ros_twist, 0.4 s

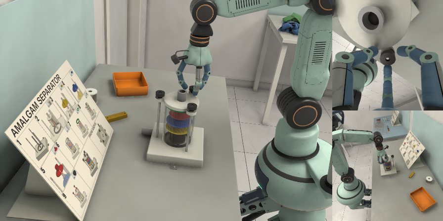R 333 0 208, 0 0 -100, 8 -100 0, 40, tips 0 -28 147, 24 14 146, -24 14 147. Base. Camera 494 969 685, -7 -86 -51, -100 4 7

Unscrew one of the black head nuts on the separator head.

twist: {linear: {x: 0.001, y: 0.000, z: 0.000}, angular: {x: 0.01, y: -0.01, z: -2.09}}
gripper: {position: 0.040}
thumb: {thumb_x: 0.000, thumb_y: 0.000, thumb_z: 0.000}
index: {index_x: 0.000, index_y: 0.000, index_z: 0.000}
middle: {middle_x: 0.000, middle_y: 0.000, middle_z: 0.000}
cmd_vel: {linear: {x: 0.000, y: 0.000}, angular: {z: 0.000}}
